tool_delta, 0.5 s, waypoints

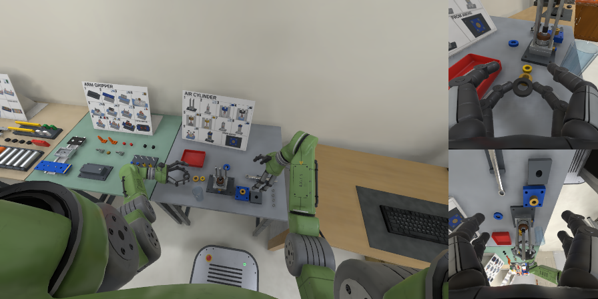R 152 646 333, -40 91 6, -14 0 -99, 119, tips 18 -68 146, 18 68 147, -18 68 147, -18 -68 147. L -199 764 393, 93 34 15, 16 0 -99, 74, tips 18 45 147, 18 -45 146, -18 -24 147, -18 23 147. Base. Camera 826, 0 81 59, 100 0 0

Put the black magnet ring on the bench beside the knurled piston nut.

R500500500t500500500i500500500m500500501r500501501 L471500510500499500500t500500500i500499500m500511497r500490497 B500500500
